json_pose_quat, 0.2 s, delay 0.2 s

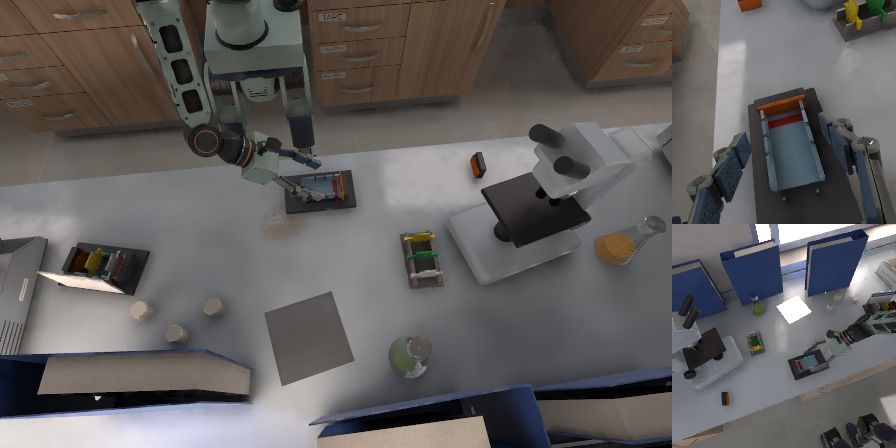R 494 160 68, 1 75 -66, 100 -1 0, 80. Base. Camera 996 169 831, -44 4 -90, 11 99 -1
{"arm": {"position": [0.494, 0.160, 0.068], "rotation": [0.290, -0.646, -0.642, -0.295], "gripper": 0.080}, "base": [0.000, 0.000, 0.000]}

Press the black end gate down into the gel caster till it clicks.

{"arm": {"position": [0.489, 0.252, 0.085], "rotation": [0.290, -0.646, -0.642, -0.294]}}
